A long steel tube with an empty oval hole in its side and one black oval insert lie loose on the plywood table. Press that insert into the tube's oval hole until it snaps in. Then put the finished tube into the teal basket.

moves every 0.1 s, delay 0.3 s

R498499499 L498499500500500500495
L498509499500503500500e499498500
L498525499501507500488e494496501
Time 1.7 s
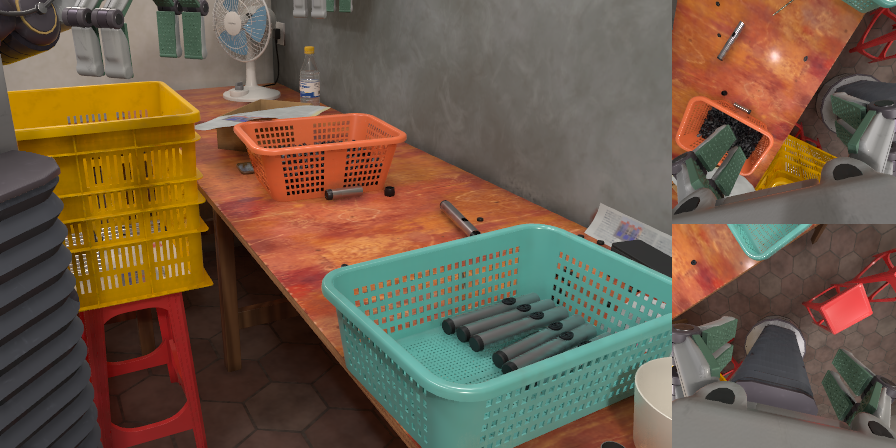C523 R454525409500600500466500406112e414511328 L495522525500600500466500406112e411496572

R499498500 L498540499501510500500e493502503
L498548500500512500491e495509504
L499552498500514500500e498511504
L499553494500514500492
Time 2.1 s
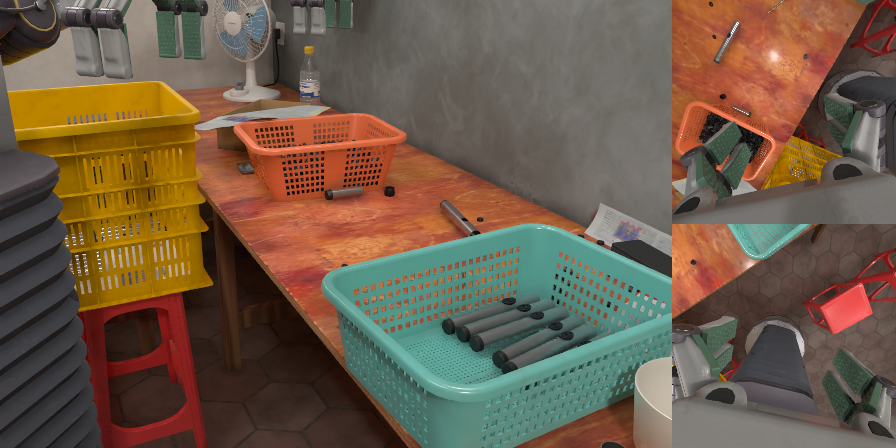C523 R454525409500600500466500406112e414511328 L495530525500600500460500408100e409496572

L500552488500514500500
L502551484500514499492
L505549480500514499500
L505547475499513500493
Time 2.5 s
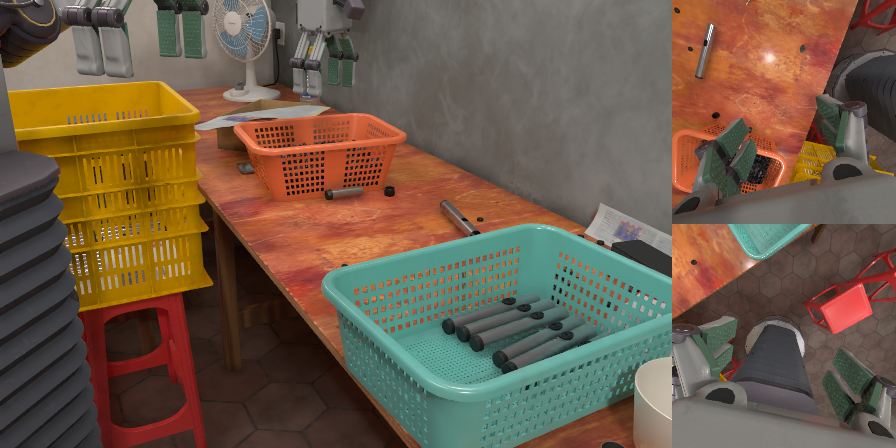C523 R454525409500600499466500406112e414511328 L495552524499600500443500418086e408499574

L506541474499512500500
L506532475500510499500
L505526477500509499500e519554490
L506526474500509499500e520547486
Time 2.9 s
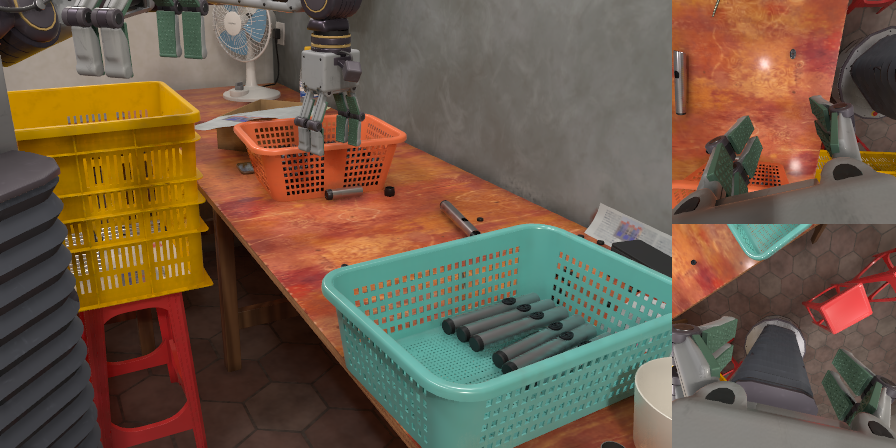C523 R454525409500600499466500406112e414511328 L498574515499600500427499431073e415511573

L508528468500511499500e523544481
L509529465500512499500e524543477
L509529466500512500500e522538476
L507525471500509500500e517532478
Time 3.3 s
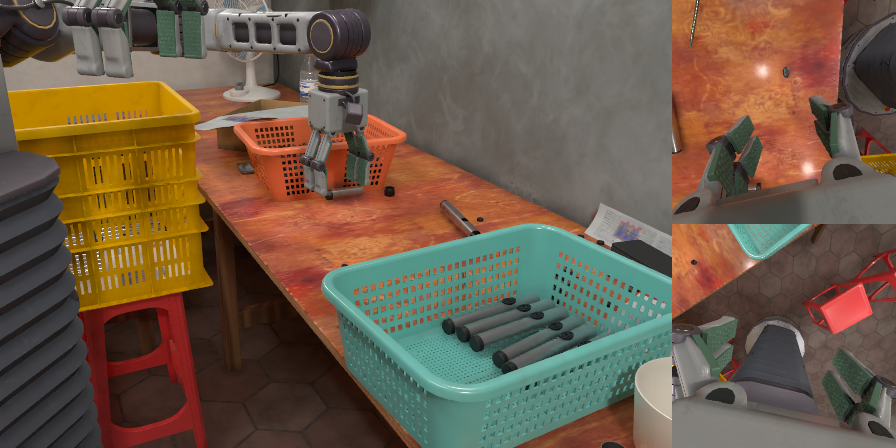C523 R454525409500600499466500406112e414511328 L501587504500600500418500442073e423532570

L505518476500505499500
L503513483
L501505492
hold
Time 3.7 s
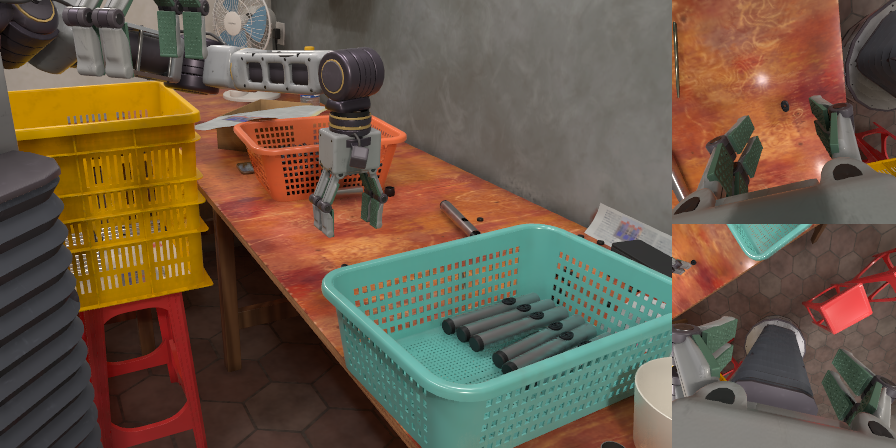C523 R454525409500600499466500406112e414511328 L505599491499600500410499456073e432548561

hold
L499498500
hold
hold
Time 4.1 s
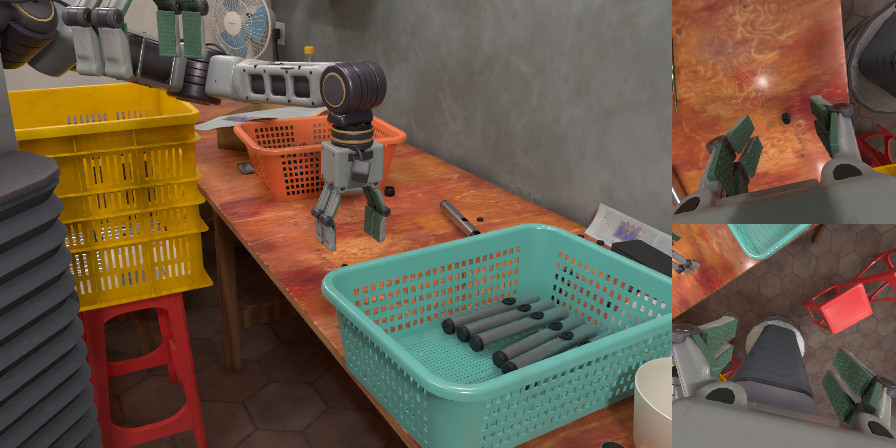C523 R454525409500600499466500406112e414511328 L506601488500600500410500456073e434552557

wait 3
L498497500
hold
L498497500
hold
hold
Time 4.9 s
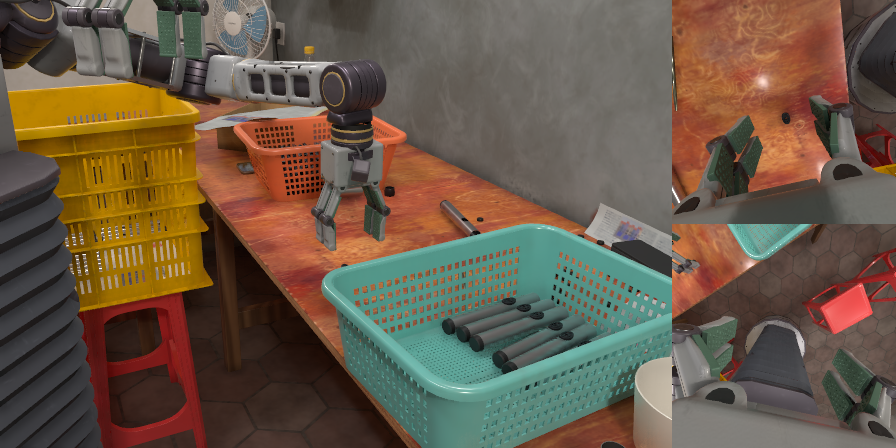C523 R454525409500600500466500406112e414511328 L506601488500600500410500456073e434552558

L499511499500501500463
L500524499500501500460
L499529499500501500460
R499499499 L499525500500501500469
L499519500
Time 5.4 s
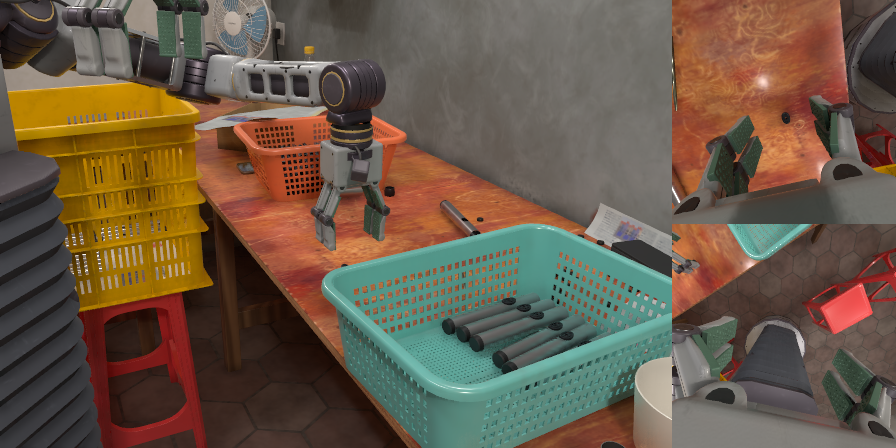C523 R454525409500600500466500406112e414511328 L506601488500600500410500456073e433552558

L499511499
L499504499500500499500
hold
L499500500
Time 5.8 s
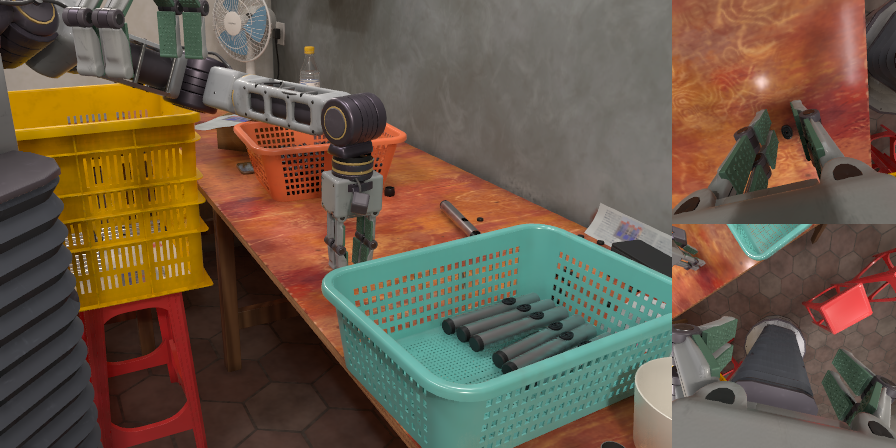C523 R454525409500600499466500406112e414511328 L506614488499600500410499457029e433555557

L499500500500500500490
L499500500500500500490
L499500500500500500490
L498500500500500500488
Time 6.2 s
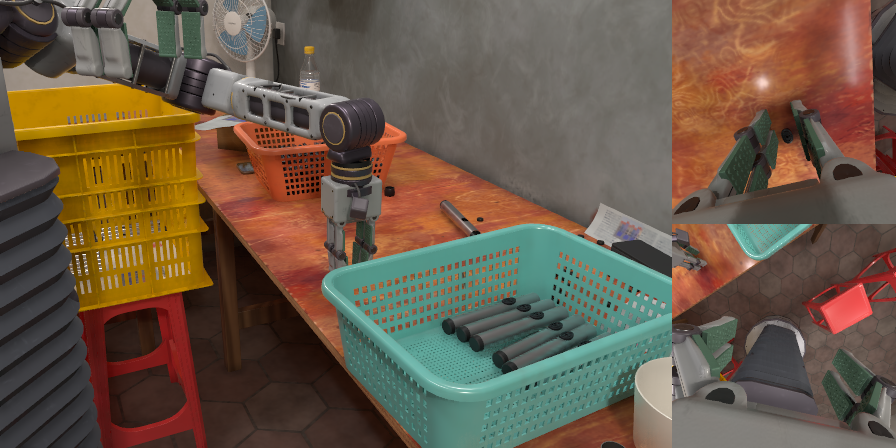C523 R454525409500600500466500406112e414511328 L506615487500600500410500457029e432556557

hold
hold
hold
hold
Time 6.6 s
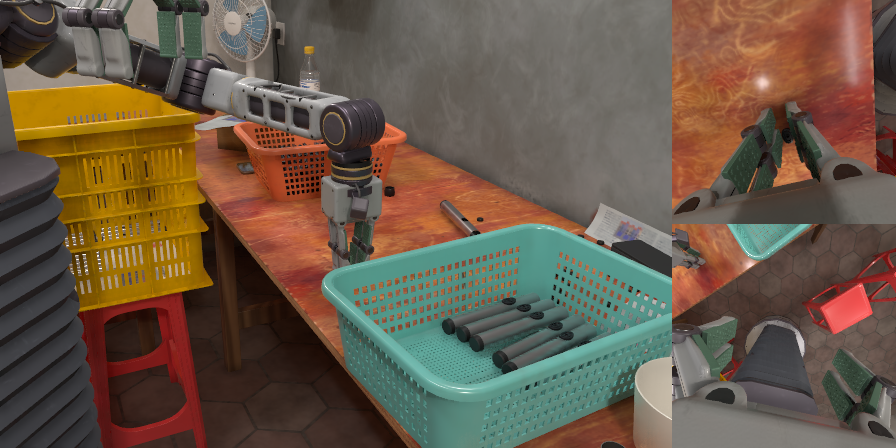C523 R454525409500600500466500406112e414511328 L506615488500600500410500457017e432556557

L499488499
L501477500
L510468506500502500500
L519469513500504500500
L531479520500505500500
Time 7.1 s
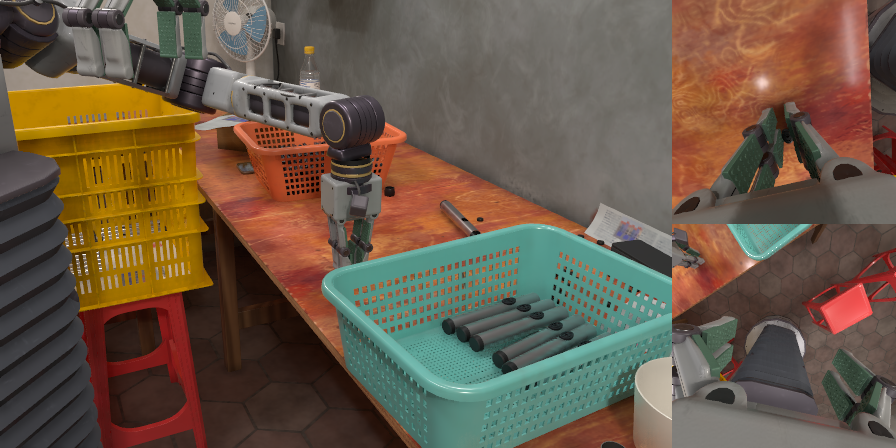C523 R454525409500600499466500406112e414511328 L506613487500600500409500457014e432555557

L539492525501505500500
L542500526501505500500
L542501527501505499500
L541501527500505499500
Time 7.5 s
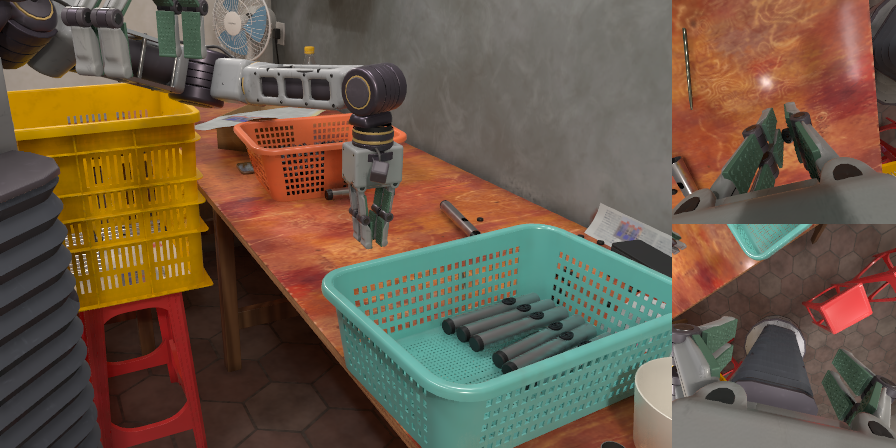C523 R454525409500600499466500406112e414511328 L516603494500600499407500463014e435553556

L541501527500506499500
L541501526501506499500
L540500525501505498500
L536500523501505498500
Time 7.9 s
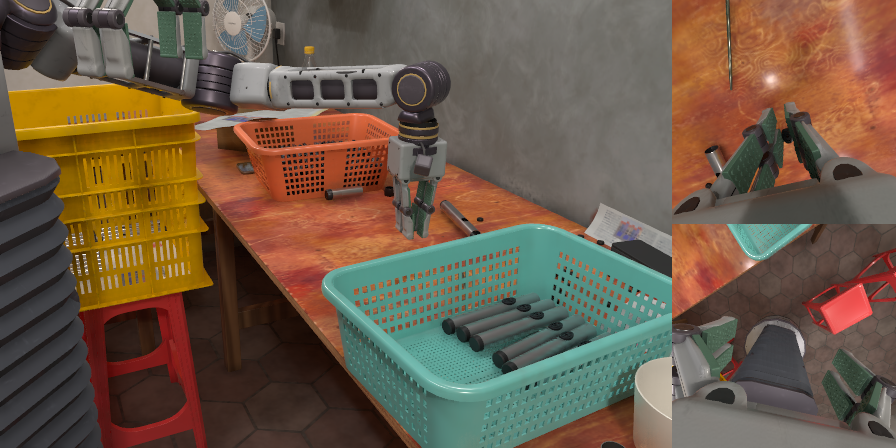C523 R454525409500600499466500406112e414511328 L535604506499600499405498470014e442554549

L532500521501504498500
L528500518501503499500
L524500515501503499500
L518499511
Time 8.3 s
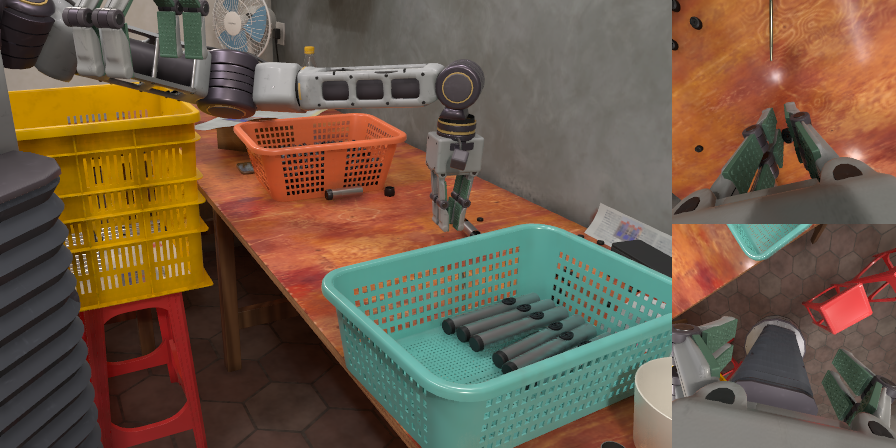C523 R454525409500600499466500406112e414511328 L551605516499600499403499477014e451553538

L512498508
L506498505
hold
hold
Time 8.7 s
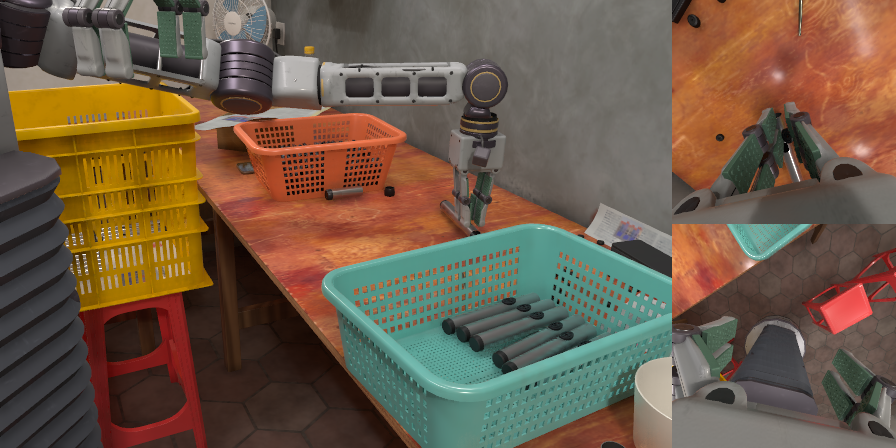C523 R454525409500600499466500406112e414511328 L561605522499600499402499480014e459548526

hold
hold
hold
hold
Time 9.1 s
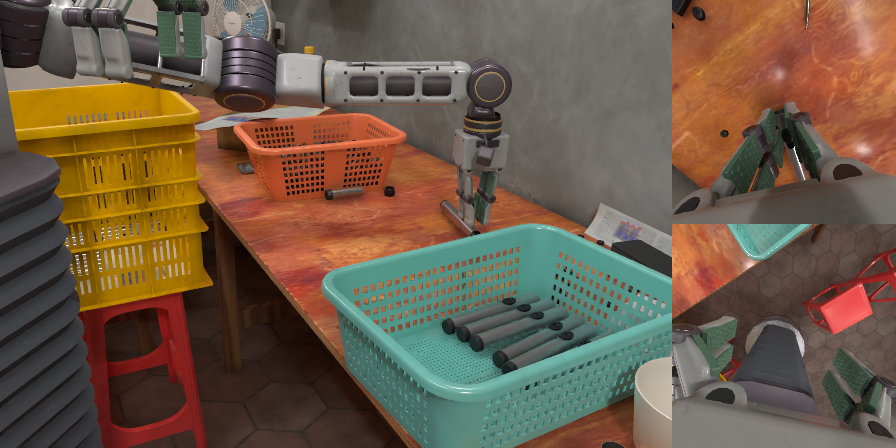C523 R454525409500600499466500406112e414511328 L562606523500600500402500480014e461546524

hold
hold
hold
L497497499
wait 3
L497500507
L496503514500501500500
L496504517
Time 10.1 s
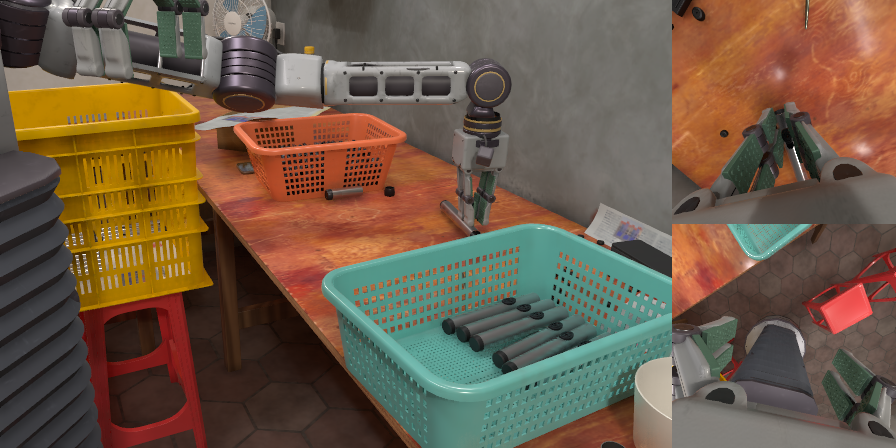C523 R454525409500600500466500406112e414511328 L562605523500600500402500480014e461546524

L496503514500501499500
L497502508501501499500
L497502502
L498502498
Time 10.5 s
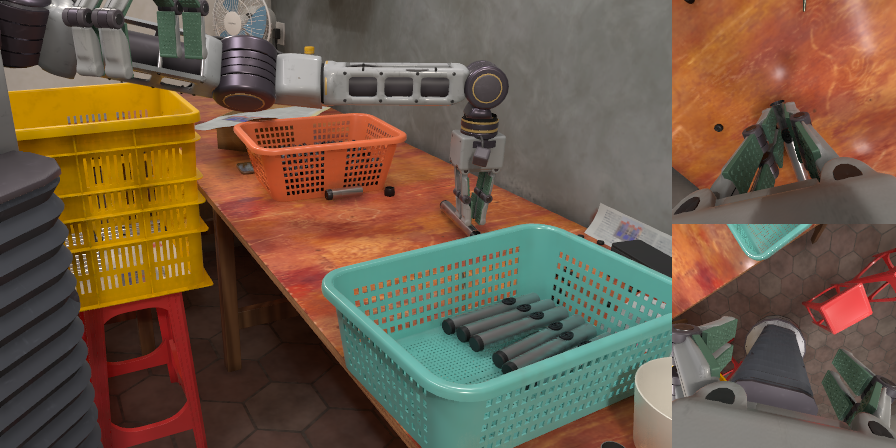C523 R454525409500600499466500406112e414511328 L562607528500600499402499481014e460546525

L498502499
L497502500
L497502500500500500514
L497502500500500500507
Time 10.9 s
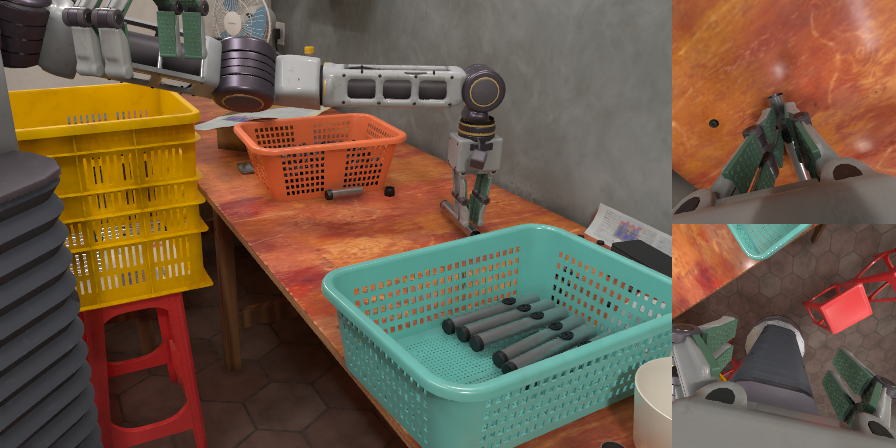C523 R454525409500600500466500406112e414511328 L562609530500600500402500482014e460546525

hold
hold
L497496500
L496492504
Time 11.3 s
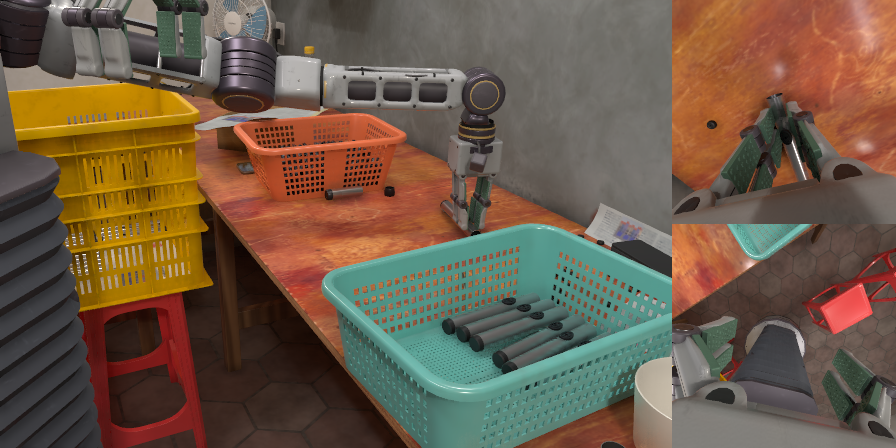C523 R454525409500600500466500406112e414511328 L562610530500600500402500482025e460547525

L496488508
L496489508500499500500
L496492505
L497495502500499500500
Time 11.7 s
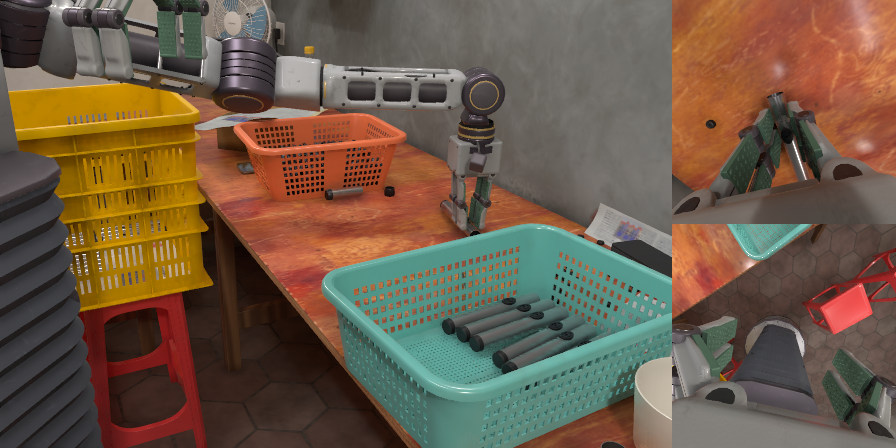C523 R454525409500600500466500406112e414511328 L562610531500600500402500482021e460547525

hold
hold
hold
L497498499500500500479
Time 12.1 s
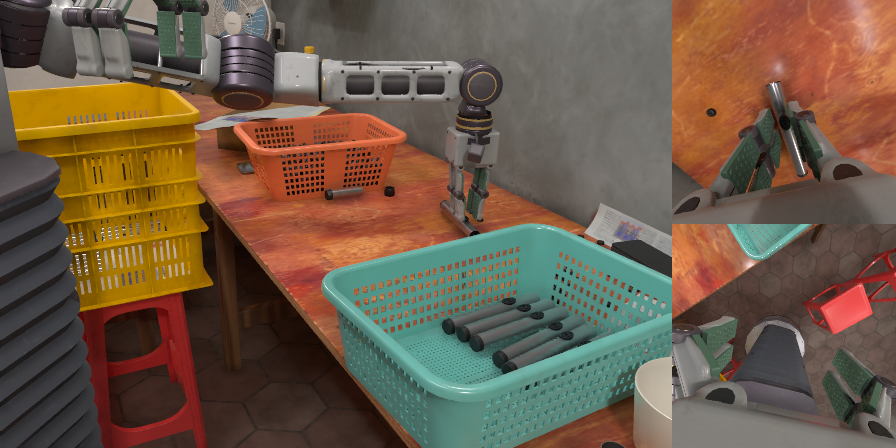C523 R454525409500600499466500406112e414511328 L561607534500600500402500481021e459546527

hold
hold
hold
hold
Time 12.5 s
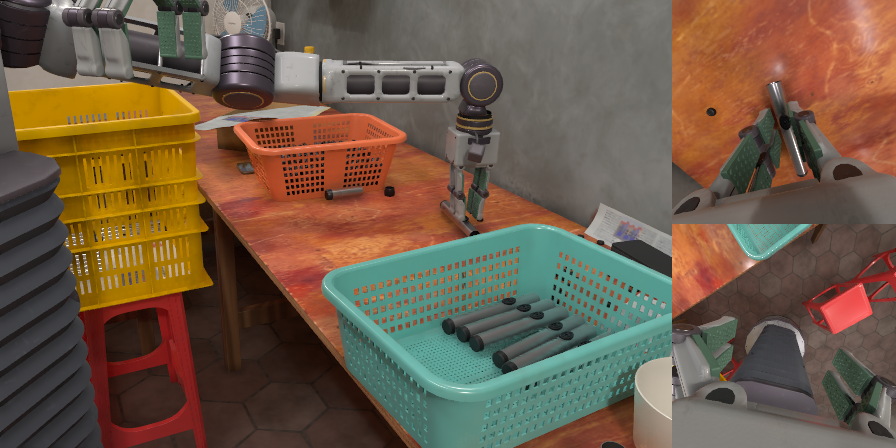C523 R454525409500600500466500406112e414511328 L561607534500600500402500481018e460546527

L498500499
L497504499
L497506499
L496507499
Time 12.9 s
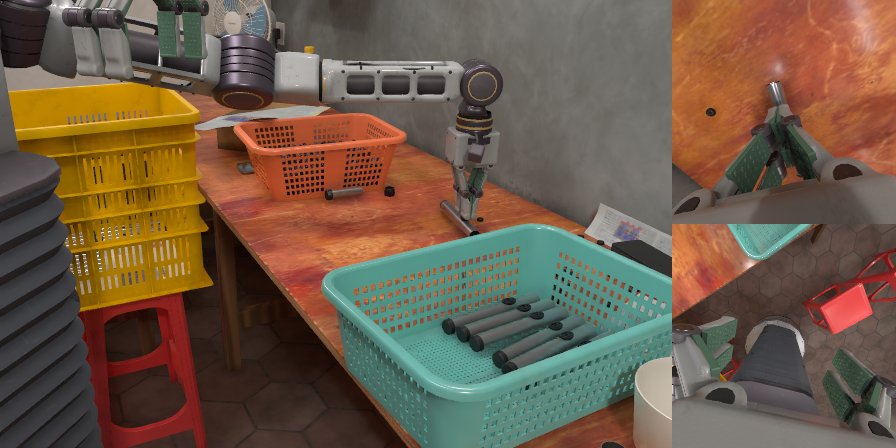C523 R454525409500600499466500406112e414511328 L561607534500600500402500481000e460546527

L496511499
L496515499
L496519499
L495522499
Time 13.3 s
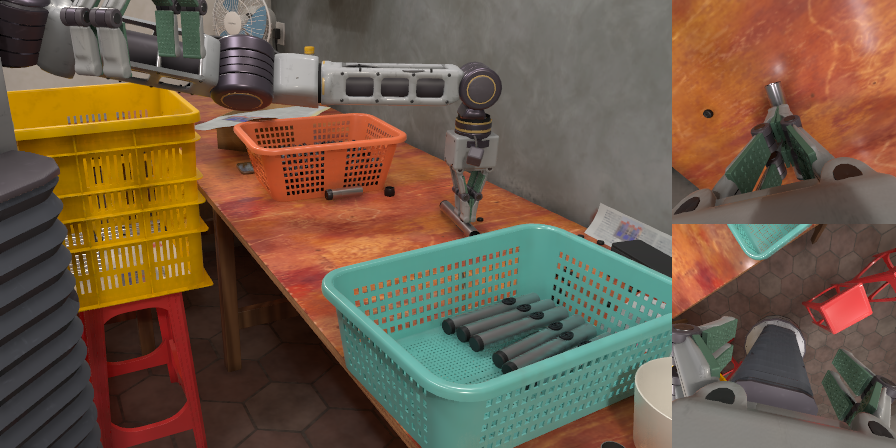C523 R454525409500600500466500406112e414511328 L561608533500600500402500480000e460546526

L496522500
hold
hold
L497522500
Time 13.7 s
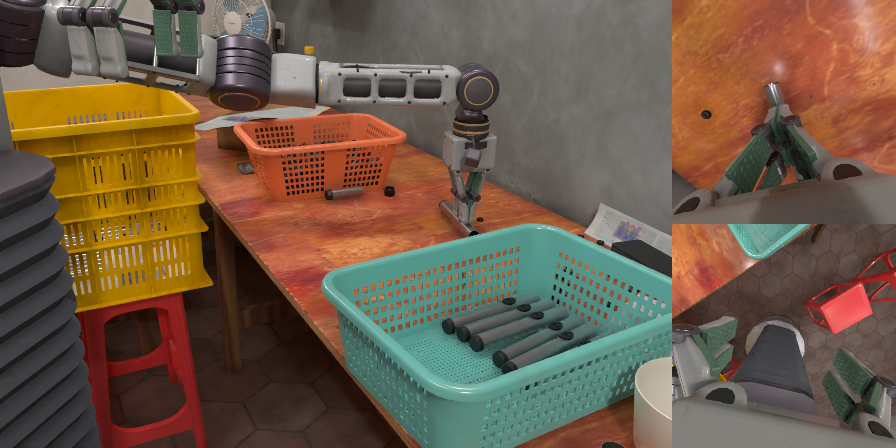C523 R453525409500600500466500406112e415511328 L560609533501600500402501480000e460547526

hold
L498522500
L499523501
L500524501
hold
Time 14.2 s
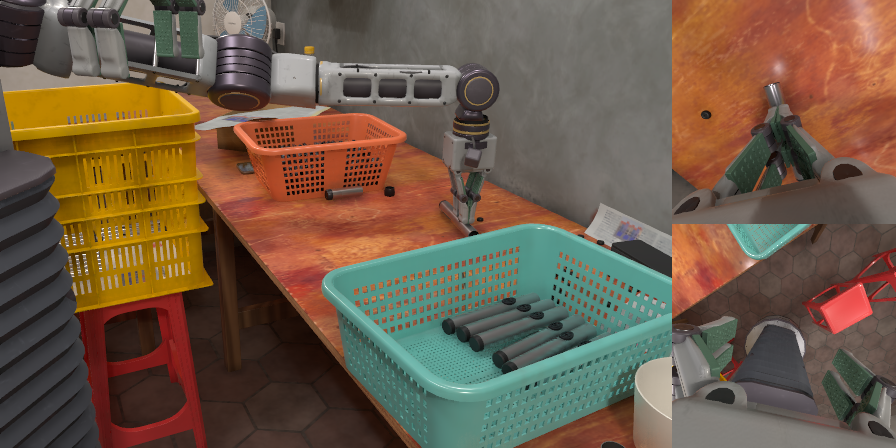C523 R453525409500600500466500406112e414511328 L560609533501600500402501480000e460547526

L497524500
L496526500
hold
hold
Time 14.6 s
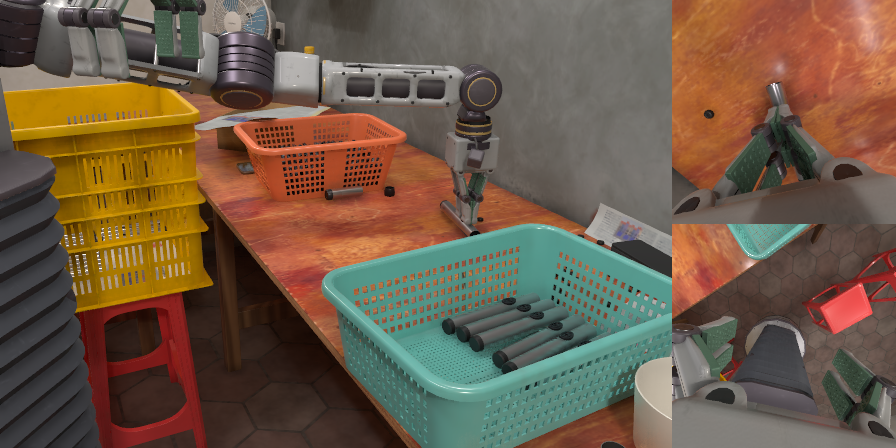C523 R454525408500600500466500406112e414511328 L562609533501600500402501480000e461545524

hold
L494514500
L495503500
L496496500
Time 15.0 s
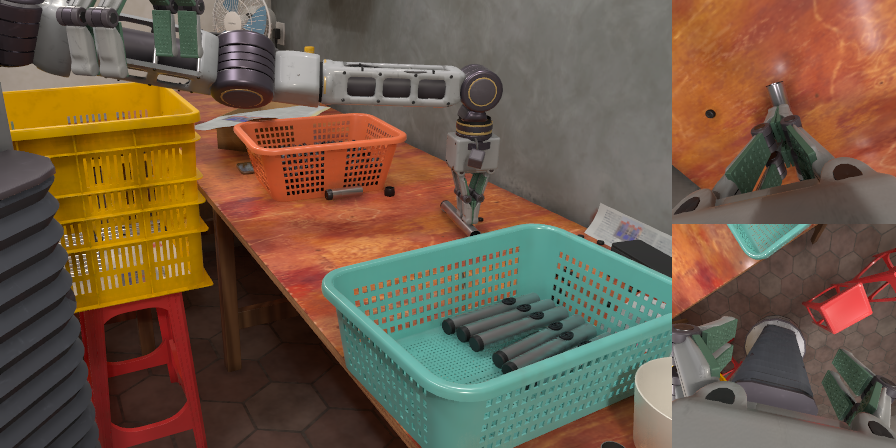C523 R453525408500600500466500406112e415511328 L562609533502600500402502481000e462545523

L495491501500500501537
L493488507500500500500
L493489515
L492497521
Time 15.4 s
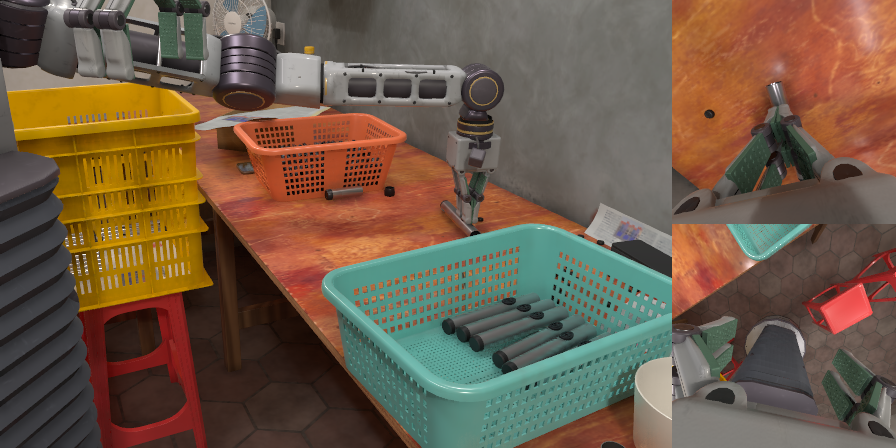C523 R455525409500600499466499406112e414511328 L562609534500600500402500481000e461546525

L493505521
L495511514
L497514505
L497513500
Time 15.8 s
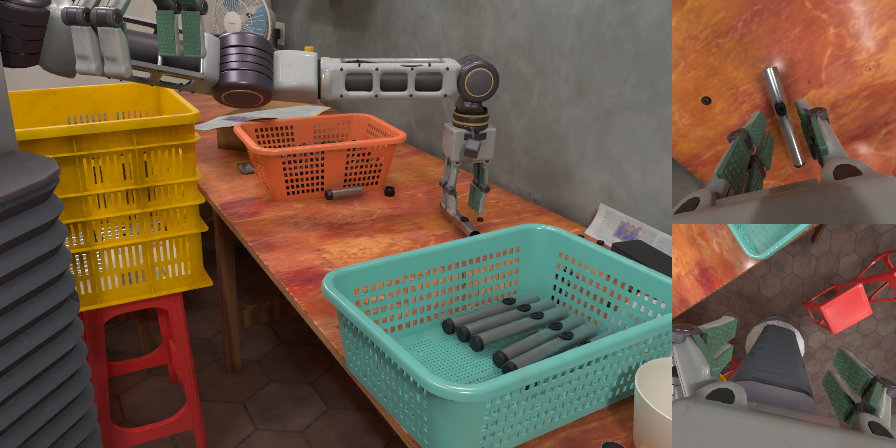C523 R454525409500600499466500406112e414511328 L560607539500600500402500481043e459545529

L496509500
L496503499
L497499499
hold
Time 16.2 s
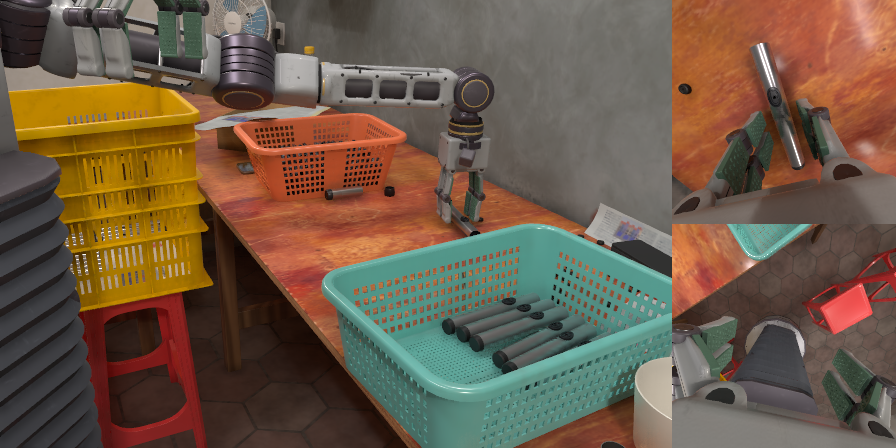C523 R454525409500600500466500406112e414511328 L559613543500600500402500481043e459546527

L497498499500500500467
hold
hold
hold
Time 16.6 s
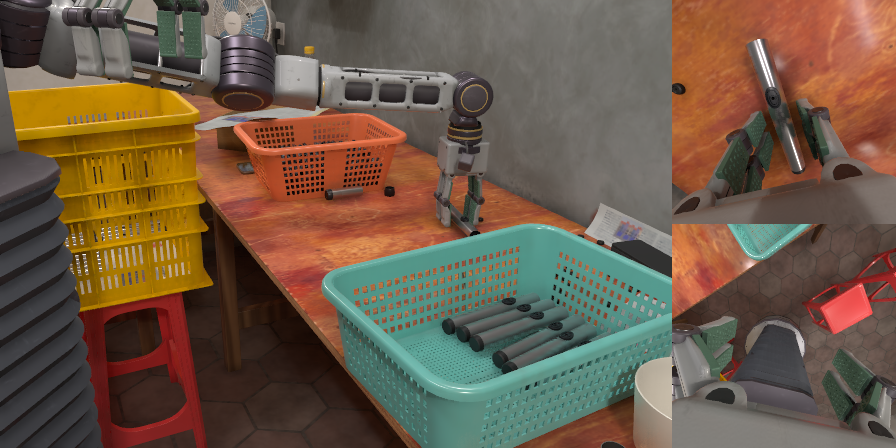C523 R454525409500600499466500406112e414511328 L559614544500600500402500481043e460546527

hold
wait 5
L496497498
hold
hold
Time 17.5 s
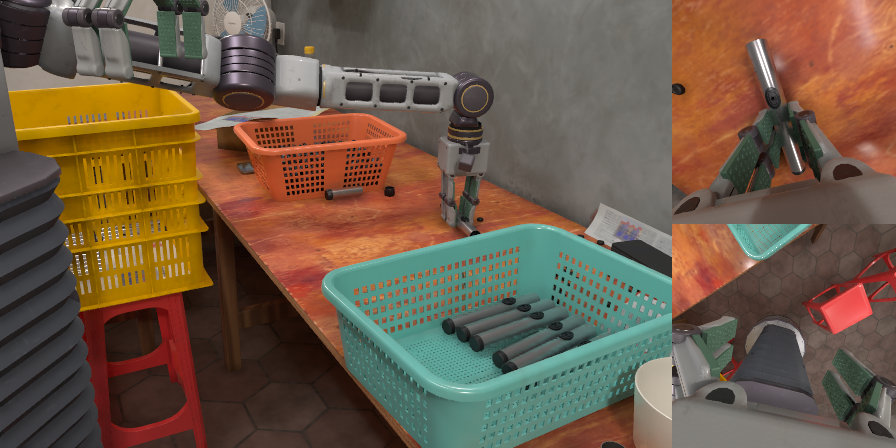C523 R454525409500600499466500406112e414511328 L559614543500600500402500481022e460546526

hold
L497483497
L496469494
L493463484500499499500e493497517
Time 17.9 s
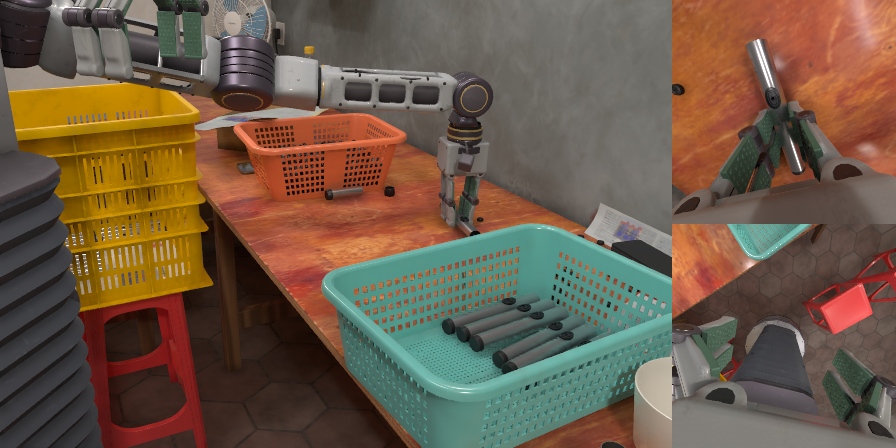C523 R454525409500600499466500406112e414511328 L559614543500600500402500481022e459546527

L491464472e494497515
L490468461499498500500
L490471454499497501500
L489473450499496501500
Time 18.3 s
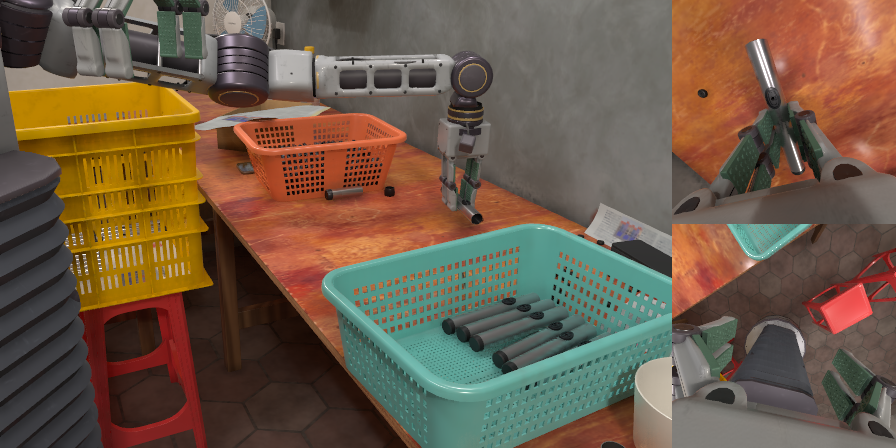C523 R454525409500600500466500406112e414511328 L558603539501600501402501480022e456546533

L489474449499496501500
L489475449500496500500
L489475449500496500500
L489474449499496501500
